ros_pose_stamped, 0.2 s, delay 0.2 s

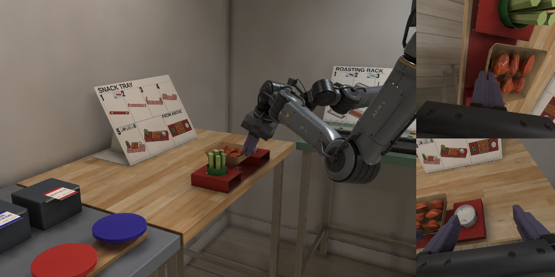R 525 -179 136, 82 0 -57, 0 -100 0, 94. L 539 3 80, 39 0 -92, 92 0 39, 2. Base. Camera 69 1076 461, 48 -83 -28, -87 -50 -1
right_pose: {position: {x: 0.5248, y: -0.1794, z: 0.1361}, orientation: {x: 0.887, y: -0.001, z: 0.462, w: 0.000}}
right_gripper: {position: 0.0940}
left_pose: {position: {x: 0.5387, y: 0.0034, z: 0.0797}, orientation: {x: 0.693, y: 0.693, z: 0.141, w: 0.140}}
left_gripper: {position: 0.0022}
base: {forward: 0.0000, left: 0.0000, turn_left: 0.000}

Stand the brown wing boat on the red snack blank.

right_pose: {position: {x: 0.5255, y: -0.1795, z: 0.1364}, orientation: {x: 0.887, y: -0.001, z: 0.463, w: 0.000}}
left_pose: {position: {x: 0.5220, y: 0.0039, z: 0.0793}, orientation: {x: 0.694, y: 0.692, z: 0.141, w: 0.139}}
left_gripper: {position: 0.0004}
base: {forward: 0.0000, left: -0.0002, turn_left: 0.000}
